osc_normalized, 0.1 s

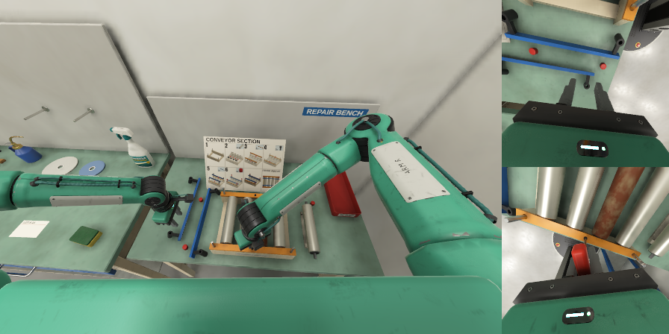R 320 -7 1027, 0 0 -100, 44 -90 0, 15. L 413 294 1032, 1 -1 -100, -100 7 -1, 37. Base. Camera 134 1 1673, 65 -1 -76, -1 -100 0

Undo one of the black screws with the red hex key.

[0.003, 0.005, 0.004, -0.001, -0.005, -0.355, 1.00, 0.000, 0.000, 0.000, 0.000, 0.000, 0.000, 0.32, 0.000, 0.000, 0.000]
